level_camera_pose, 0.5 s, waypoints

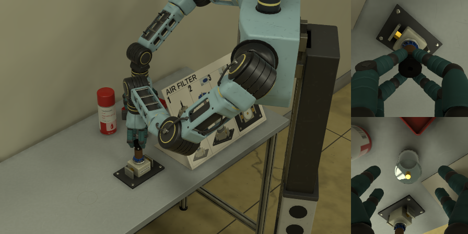R -114 1217 1733, 0 100 0, 99 0 16, 78, tips 19 -47 131, 19 47 131, -19 48 131, -19 -48 131. L -114 1211 1524, 0 100 0, -13 0 -99, 6, tips 19 11 130, 19 -10 131, -19 -10 130, -19 12 131. Base. Camera 2161, 0 59 81, 100 -1 0
R471804683500600500599500516078t500500500i500500500m500500500r500500500 L471803631500600500487500401006t500500500i500500500m500500500r500500500 B500500500

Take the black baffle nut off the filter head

R471802675500600500600500509035t500526497i500468496m500468496r500534496 L467796626500600500487500401000t499495498i501509496m501508496r501491497
